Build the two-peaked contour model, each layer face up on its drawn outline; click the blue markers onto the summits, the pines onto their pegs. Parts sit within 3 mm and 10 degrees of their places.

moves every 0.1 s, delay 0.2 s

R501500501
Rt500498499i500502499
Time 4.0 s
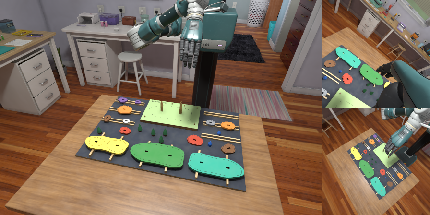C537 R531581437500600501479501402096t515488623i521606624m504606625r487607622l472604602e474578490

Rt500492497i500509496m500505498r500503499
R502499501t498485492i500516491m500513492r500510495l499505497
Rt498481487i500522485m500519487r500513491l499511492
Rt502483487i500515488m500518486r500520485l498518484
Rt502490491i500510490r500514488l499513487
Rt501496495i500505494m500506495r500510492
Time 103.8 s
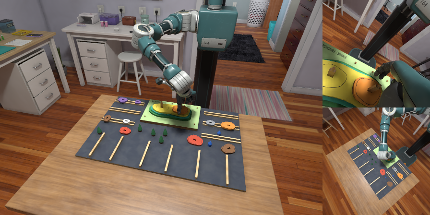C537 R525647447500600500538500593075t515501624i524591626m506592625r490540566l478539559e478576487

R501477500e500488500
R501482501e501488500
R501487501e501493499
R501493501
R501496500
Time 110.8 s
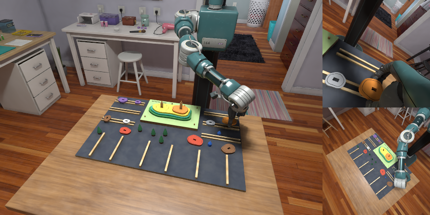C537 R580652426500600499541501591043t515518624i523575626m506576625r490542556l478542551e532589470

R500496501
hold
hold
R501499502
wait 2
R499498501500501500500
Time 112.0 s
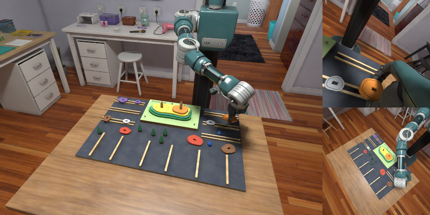C537 R579648426500600499545501589043t515518624i523575626m506576625r490542556l478542551e529587469

R491480504500514500500
R490479504500517500500e468488504
R487481505500519500500
R485483506500520500500
R483486507500520499500
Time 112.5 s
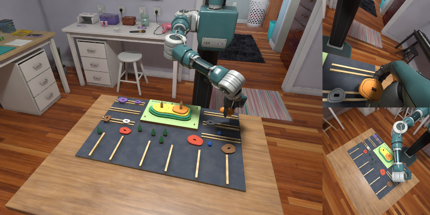C537 R574639428499600499565501576043t515518624i523575626m506576625r490542556l478542551e514582470

R483490507501520499500
R482494507501520500500e466494514
R482496507500520500500
R483498507500520500500
R483501507500520500500
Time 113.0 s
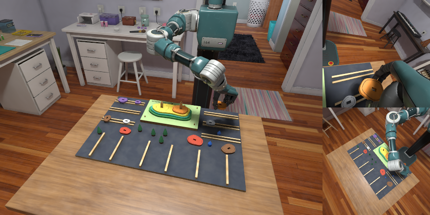C537 R565633431499600500588501548043t515518624i523575626m506576625r490542556l478542551e495578476

R483501507500520500500
R483500507500520500500e472494519
R484500507500520500500e475493519
R485499506500520500500e477493519
R485499506500520500500e478493520
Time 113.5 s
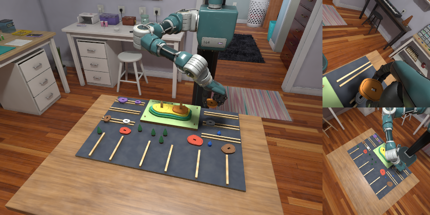C537 R556633434499600500598501518043t515518624i523575626m506576625r490542556l478542551e479576486

R484499506500520500500
R484500507500520500500
R485499506500520500500
R485500506500520500500
R485500506500520500500
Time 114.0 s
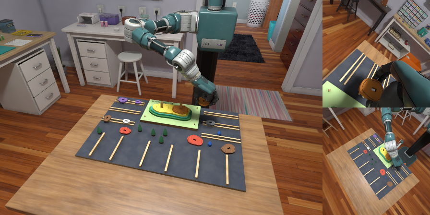C537 R547633437500600501598501478043t515518624i523575626m506576625r490542556l478542551e468572496

R485500507500520500500e487488518
R486500507500520500500
R486500506500520500500
R485501506500520500500
R484499506500520500500
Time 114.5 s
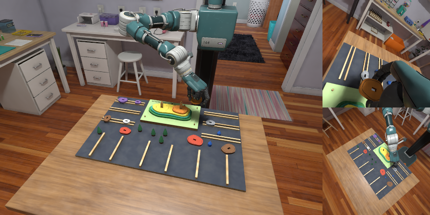C537 R539633440500600501584500445043t515518624i523575626m506576625r490542556l478542551e461566506

R484499506500520500500
R484500506500520500500
R484500506500521500500e493497515
R484500507500521500500
R484499507500520500500
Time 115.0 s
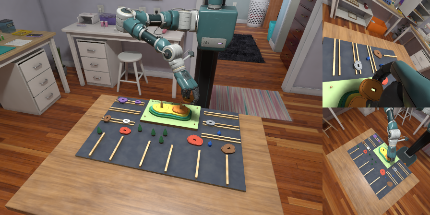C537 R530634443501600500559500420043t515518624i523575626m506576625r490542556l478542551e456564514

R484500507500520500500
R483500507500520500500
R482500507500520500500
R482500507500520500500
R481500508500520500500
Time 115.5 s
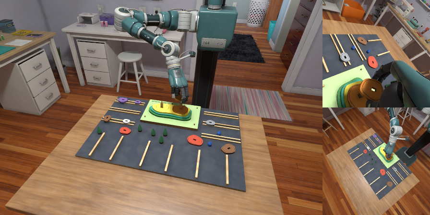C537 R521634446502600500527499404043t515518624i523575626m506576625r490542556l478542551e452565522

R480500508500520500500e496501512
R479500508500520501500
R479500508500520501500
R478500509500519500500
R478501509500518500500
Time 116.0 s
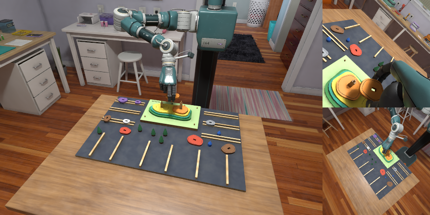C537 R511634450502600499495499400043t515518624i523575626m506576625r490542556l478542551e450567528

R480505508500516500500
R484509506500513500500
R489513504501508501500t501513498i500494499m499494500r500501500
R494514503501504501500
R499511502
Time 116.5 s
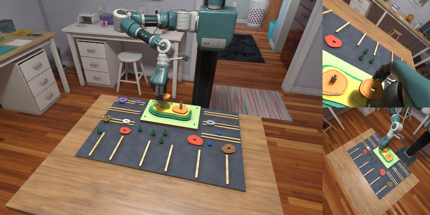C537 R500637454502600498464499407043t515518624i523575626m506576625r490542556l478542551e448570533

R501506501
hold
R501500500
hold
R501500501
hold
Rm500493498
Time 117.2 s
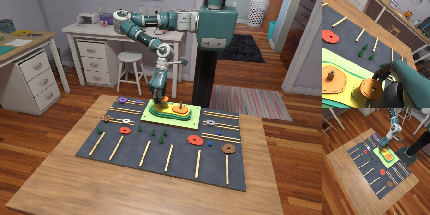C537 R498641454501600499462500407043t515518624i524575626m506576626r490543556l478542551e448571533

R502499500
hold
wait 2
R502500501
R502501500500500501500
R502501500500500502500
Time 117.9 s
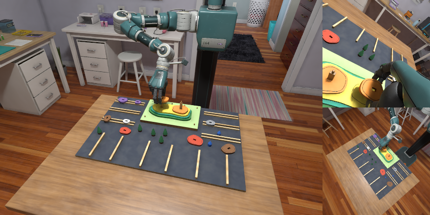C537 R499641454501600499462500407042t515518624i524575626m506576626r490543556l478542551e448571532

R501501500501499503500
R501501500
R501502500500500501500e501498498
R501504501e500497499
R501504501e500500500
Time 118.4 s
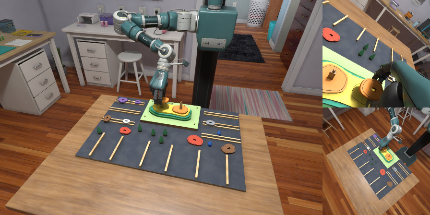C537 R499642453498600500463499407042t515518624i524575626m506576626r490543556l478542551e449571531

R501505501
R501505501
R501503501
hold
hold
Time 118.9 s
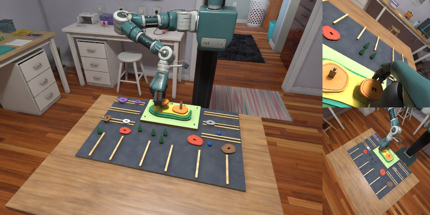C537 R499644454498600500463499407042t515518624i524575626m506576626r490543556l478542551e449571530

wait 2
R501500500
R501500500501500501500
R501501500
R501502500
hold
R501503501
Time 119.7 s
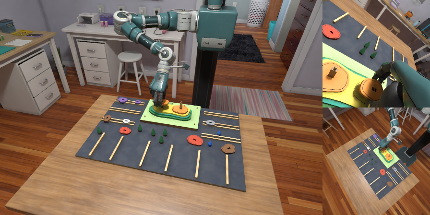C537 R499645453498600501463500407042t515518624i524575626m506576626r490543556l478542551e449571529

R501504501
R501505500
R501504500
R502504501
R502505501
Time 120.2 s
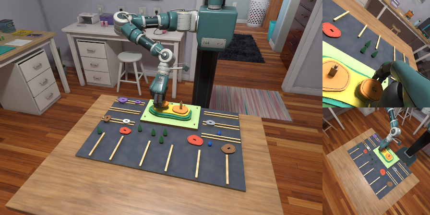C537 R499647453498600501463500407042t515518624i524574625m506575626r490543556l478542551e449572528

R501505501
R501505500
R501504500
R501504501
R501504501
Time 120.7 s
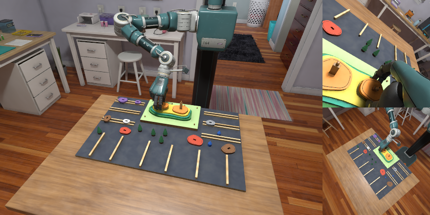C537 R499650453498600501463500407042t515518624i524574625m506576626r490543556l478542551e449573528

R501499501
hold
hold
hold
Rt500513498i499494499m501493498
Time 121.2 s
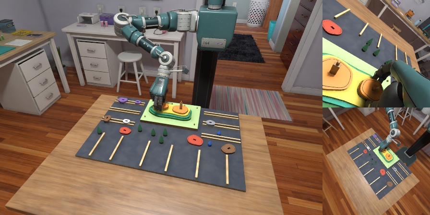C537 R499650453498600501463500407042t515518624i524574625m506576626r490543556l478542551e449574527

hold
Rt500511498m501494498
Rt500505500i500498500m500498500
Rt500499500i500501500m499500500
Rm499501500
Rt500499500i500502500m499502500
Rt500498500i500503500m500503500
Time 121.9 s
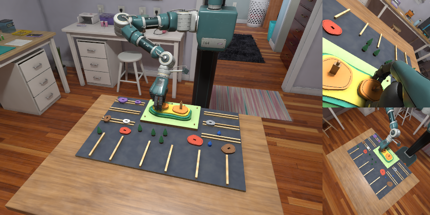C537 R499650453498600501463500407044t515517625i524575626m507576626r490543556l478542551e449574527

Rt500496500i500505500m500504500
Rt500493500i500508500m500507500r500500503l500499501
Rt500495500r500498506l500498505
Rr500499504l500499504
Rm501501500r500498505l501499506
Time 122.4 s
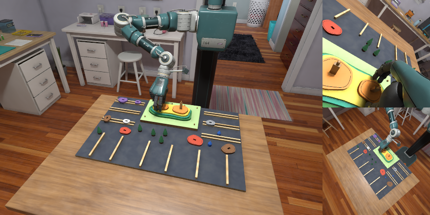C537 R499650453498600501463500407054t515512625i524581626m506581626r490543557l478541551e449574527

Rr500498504
Rl501499504
R501498501r500500502l500500502
R501496501
R501492501r500500501
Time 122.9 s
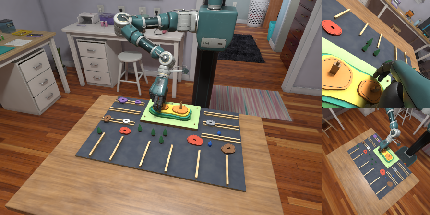C537 R499650453498600501463500407061t515509625i524585626m507585626r490540565l479539558e449574527

R501489501
R501484501
R501481501
R501482501
R501484501
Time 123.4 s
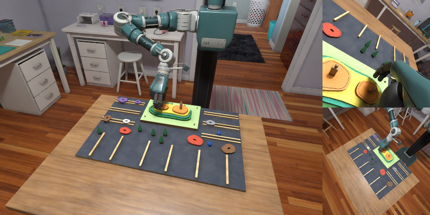C537 R499646454498600500463500407061t515509625i524585626m507585626r490540566l478539559e449573529

R501489501
R502492500
hold
hold
hold
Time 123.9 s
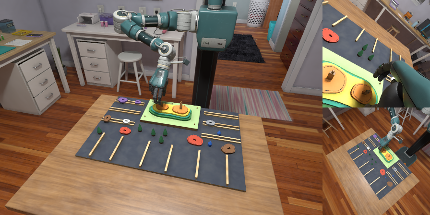C537 R499639454498600501463500407061t515509625i524585626m507585626r490540566l478539559e449571531

R499499500t500504500i500496500m500495500
R497499498
R494499495t500501500i499500500m500499500
R490500492t500506500i499498500m500497499r500500499l500500499
R486500489t500501500i500498500m500499500r500501500l501500500
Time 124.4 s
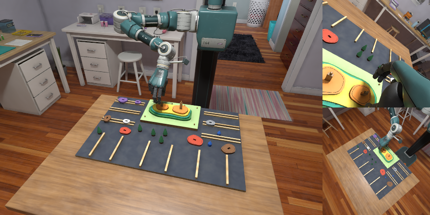C537 R498639453498600501463500407054t515512625i524581626m507581626r490540566l478539559e449570531

R482499486499500500500t500502500i500498500m500497500e499497504
R478499483499501500500t500499500m500501500r500500501l500500501
R475499480
R471500478
R467499475499501500500
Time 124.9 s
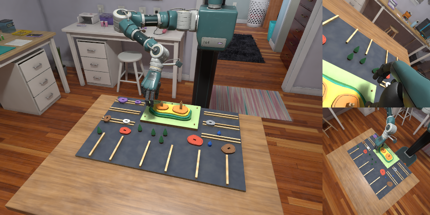C537 R488639446498600500462499407051t515514625i523580626m507580625r490540566l479539560e448569532

R465499474
R465499473499501499500
R465499473499501499500
R465501473499502500500e504498488
R468508475e506500483
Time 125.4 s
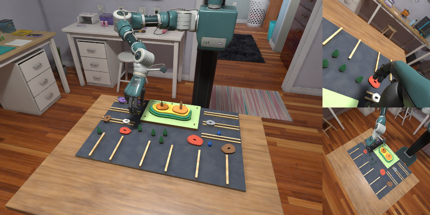C537 R471639432499600500461499408052t515514625i523580626m507581625r490540566l478539560e449570530

R472517478
R481525485
R489530492
R497529497
R500526500
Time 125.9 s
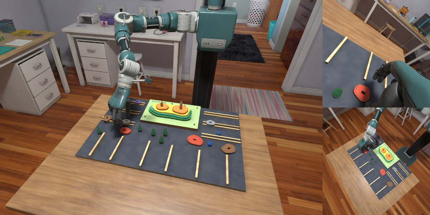C537 R457647421499600500460499409052t515514625i523580626m507581625r490540566l478539560e451572522

R501520501
R501516501
R501510501
R502507501e502501496
hold
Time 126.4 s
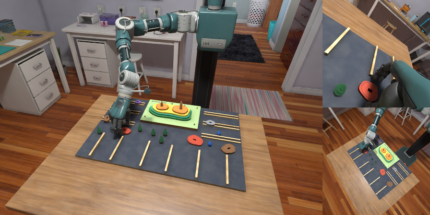C537 R456658420499600499460499409052t515514625i523580626m507581625r490540566l478539560e453577519

hold
hold
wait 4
R501498501
hold
hold
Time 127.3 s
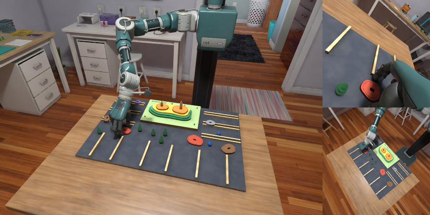C537 R456660420499600499460499409052t515514625i523580626m507581625r490540566l478539560e453577518

hold
R501500501
hold
R501501501
R501502501
R501502501
R501502500
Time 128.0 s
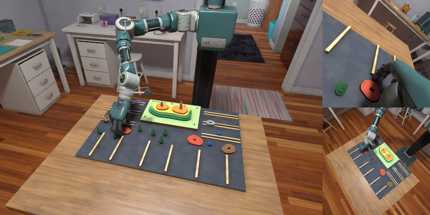C537 R456660421499600499459499409052t515514625i523580626m507581625r490540566l478539560e453577518

R502503501
R501499501
hold
hold
hold
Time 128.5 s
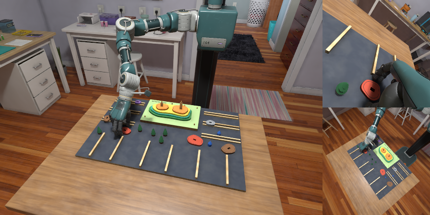C537 R456660421499600499460499409052t514514625i523580626m507581625r490540566l478539560e453577518

hold
hold
R502500501501500499500
hold
R502501500502500499500
hold
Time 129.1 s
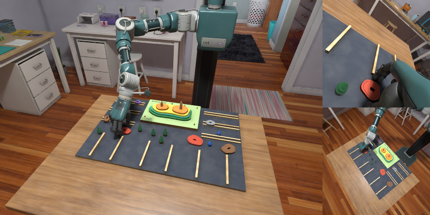C537 R456660421500600500460500409052t515514625i523580626m507581625r490540566l478539560e453577518

hold
Ri501500500
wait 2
R502501501t500506500i500495500m500495500
Rt500511500i500489500m500489500
Rt500511500i500488500m500488500
R502501502501500500500t500504499i500497499m500499499r500500499l501500499
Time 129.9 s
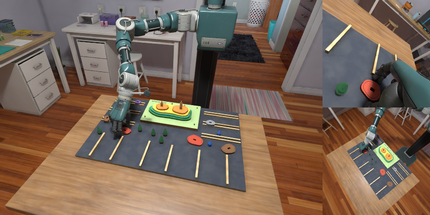C537 R456660420500600501459501409051t515514625i524580625m507580625r490540566l478539560e453577517

Rt501508498i500499499m499498499r500500497l501500498
Rt501510497i499498499m499497498l501500497
Rt501509498r500500497
Ri499495500m500494499r500500497l500500497
Rr500500497
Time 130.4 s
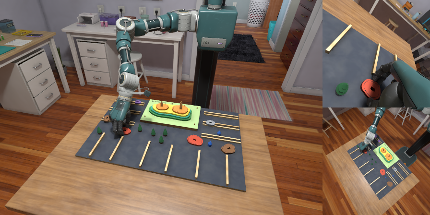C537 R456660420500600502459502409037t515522624i524574625m506574625r490540564l479539558e453577517

R501501501r500500497l500500498
Rt500509499m500495499r500500497l501501498
Rt500505499i500498499m500498499r500500499l500500499
Rt500501500i500501500m500501500r500500502l500500501
Rt500499500r500500502
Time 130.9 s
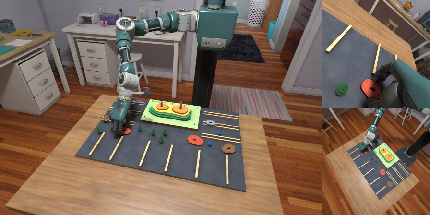C537 R456660420500600501459501409037t515521624i523573626m506573625r490540560l479540554e453577517

Rt500499500i500502500m500502500
Rt500499500i500503500m500502500
Rt500499500
hold
Ri500503501m500502501
Ri500504501
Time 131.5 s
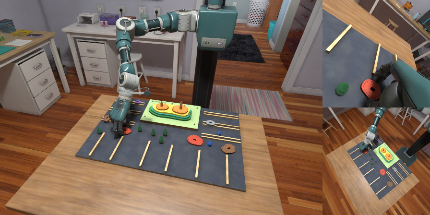C537 R456660420500600502459502409040t515519624i524574625m506575625r490540561l479540555e454577517

R501501501498500501500
R501502502497500502500i500505501m500502500
R502502502496500502500m500502500
Ri500500499m500500499
Rt501500500i500498500m500499500
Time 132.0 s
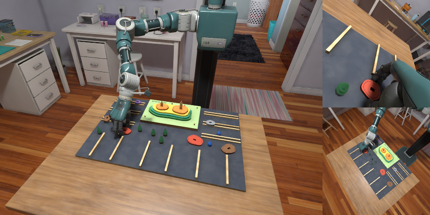C537 R456660420499600499460499409043t515519624i524578626m506576626r490540561l479540555e453578518

Ri500498500
Ri500499500
hold
Rt501503500i500494499m500495500r500500505l500499504
Ri500494500
Rm500495500
Rt501499501i500501500m500498500
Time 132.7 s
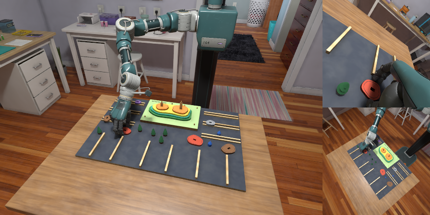C537 R456660420498600497460497409041t514519624i524575625m506575625r490540562l479539556e453578519

Rt501503500i500499499
Rt501508499i500496499m500497499r500500497l500501498
Rt501510498m500496498l501501497
Rt501510499i500495500m500495499r500500497
Rm500495499r500500497l501501498
Rt502510499r500500497l500500498
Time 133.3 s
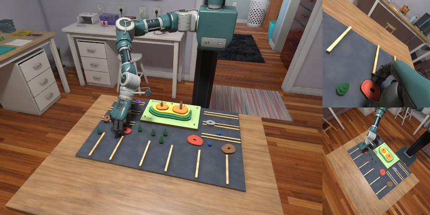C537 R456660421498600498460497409037t514519624i524571625m506571625r490540564l479539557e453578519

Rt502511499r500500497l500500498
R500503501501500500500i499496499r500500497l500500498
hold
R501503501501500500500r500501497l500501498
hold
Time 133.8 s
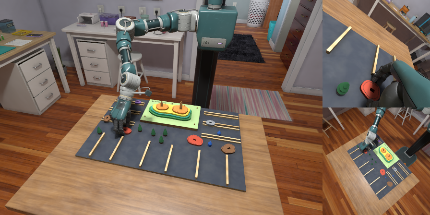C537 R456660421499600498460498409036t515520624i524571626m506571625r490540560l479540554e453578518

hold
R500502501500501500500r499501499l500501499
hold
R500501501
R501500501r500502499l500500499
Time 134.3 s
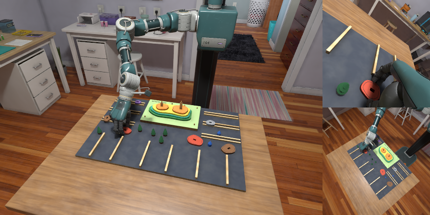C537 R456660420499600499459499409036t514520624i524571625m506571625r490541557l479541552e453578518

R501499501
R500497501
R500496501
R501495501
R501496501t500506499i500498500m500498500
R501496501t500506499m500496499r500500501l501500501
R501496501t500509498i500496500m500492498
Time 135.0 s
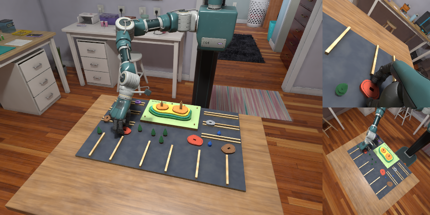C537 R456659421499600499459499409032t516523624i523568625m506571625r490543556l478542551e453577519

R502497501t499508499
R502497501t499506499i500497499m500493498
Ri500498499
hold
hold
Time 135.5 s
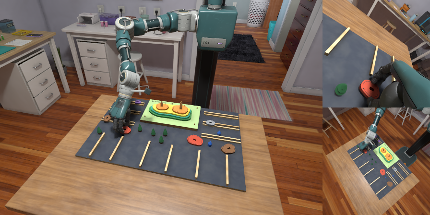C537 R456658421499600499459499409031t515523624i524567625m506571626r490543557l479542552e453577519

R501500500
hold
R501501500
R501502501
R501502501
R501502501
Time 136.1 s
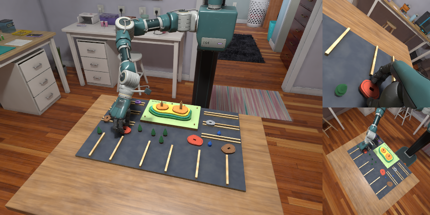C537 R456658420499600499459499409032t514523624i524568625m506571626r490543557l479542552e453577519

R501502501
R502502501
R501499501t501508498i500499500
R501499501t501509498i500498500m500493498
hold
